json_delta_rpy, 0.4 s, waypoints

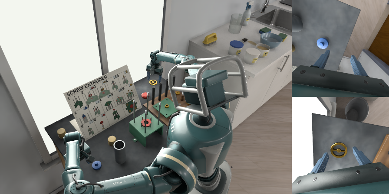R 527 -561 24, 0 -1 -100, -100 -5 0, 76. L 473 272 85, 1 0 -100, 26 96 0, 66. Base. Camera -74 643 1090, 35 -64 -68, -87 -50 2

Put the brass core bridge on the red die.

{"right": {"position": {"x": 5.2, "y": 3.0, "z": -16.0}, "rotation": {"roll": -0.3, "pitch": 0.4, "yaw": 6.1}}, "left": {"position": {"x": -0.5, "y": 0.6, "z": -0.2}}, "base": {"forward": -0.4, "left": 0.2, "turn_left": 0.0}}
